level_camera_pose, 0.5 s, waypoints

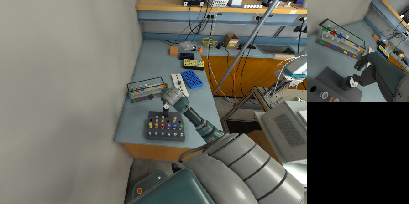R 65 587 438, -2 100 5, -4 -5 100, 16, tips 15 31 124, 24 62 126, 7 62 125, -10 40 66, -21 39 59. Base. Head -29 54. Camera 743, 0 81 59, 100 0 0
R516647359498600505496495600016t500500500i500500500m500500500r500500500l500500500 B500500500 E500500

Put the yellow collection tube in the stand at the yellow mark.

R536655336499600504505496600017
